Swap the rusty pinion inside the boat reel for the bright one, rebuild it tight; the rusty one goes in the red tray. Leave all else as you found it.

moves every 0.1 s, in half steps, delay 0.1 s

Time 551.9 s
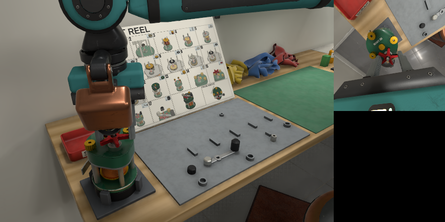C529 R476569347500600501597500526046

R498498504500370500500
R500500503500412500500
R501500502500454500500
hold
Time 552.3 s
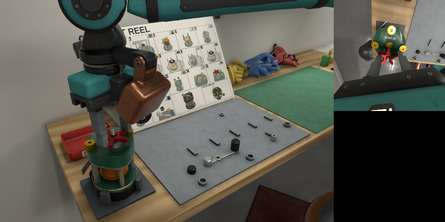C529 R475569347499600500555500584046

hold
hold
R503494501
R503490501
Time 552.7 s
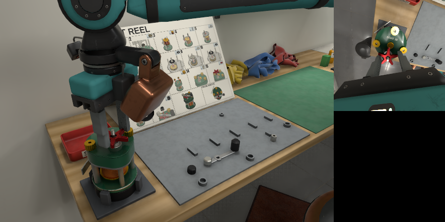C529 R475569347499600501549500587046

R503488501
hold
hold
hold
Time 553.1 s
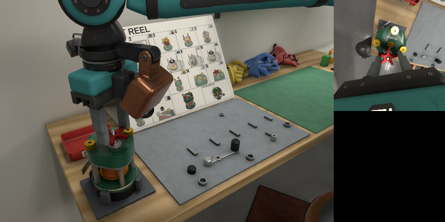C529 R475567347499600501549500587046

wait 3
R502500503
hold
hold
R504500503
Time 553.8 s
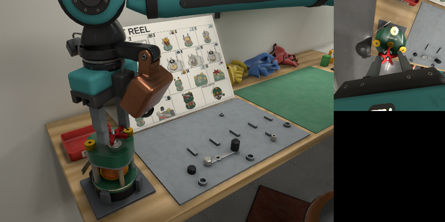C529 R475567347499600500549500587046

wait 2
R503488501
R503478501
R504464503
R507460508500502500500
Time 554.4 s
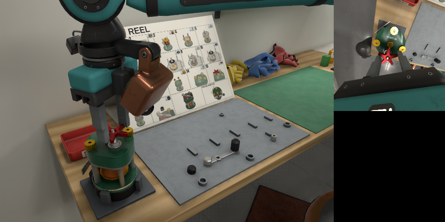C529 R475565347499600501549500587046

R513462523500508500500
R524472542500514500500
R541484571498524501500
R555494595498534501500
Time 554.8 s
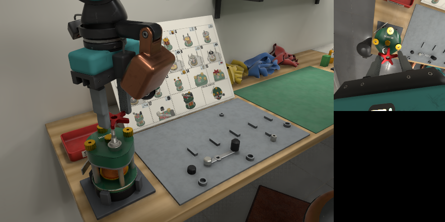C529 R477560351499600501553500585046

R566502615500542500500
R570510627500544500500
R569526624502544499500
R569542617500540500500
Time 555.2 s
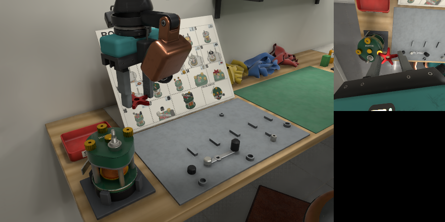C529 R486560367499600500568501573046

R558568596500534500500
R546592572500526500500
R529618547501516498500
R517636524
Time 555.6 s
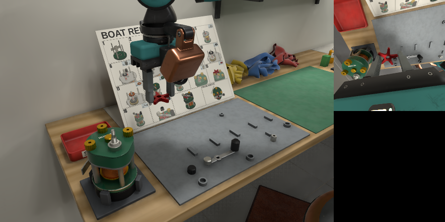C529 R495569384499600500582501557046

R509642511502504501500
R508636503
R507610500
R503582499
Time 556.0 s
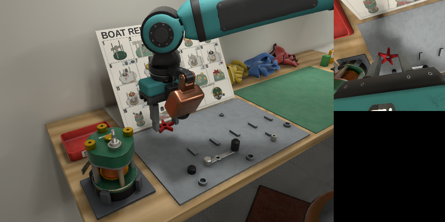C529 R497594387500600501584500554046

R499554502
R499538502
hold
hold
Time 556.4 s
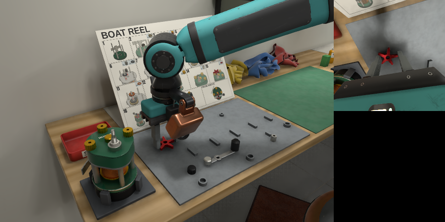C529 R497603387499600501584500554046

hold
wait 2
R502502501500500500520
hold
hold
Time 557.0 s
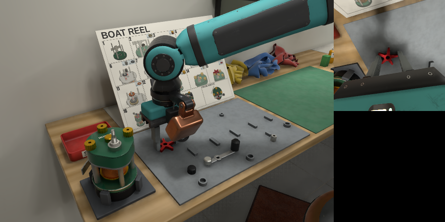C529 R497604387499600501584500554052

hold
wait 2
R502484501
R503462502
R502426504
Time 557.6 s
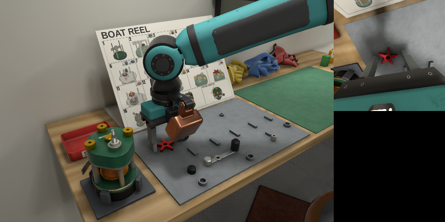C529 R497602387499600501584500554066

R500394504
R500372504
R502358501500506500503
R499358497500522500500
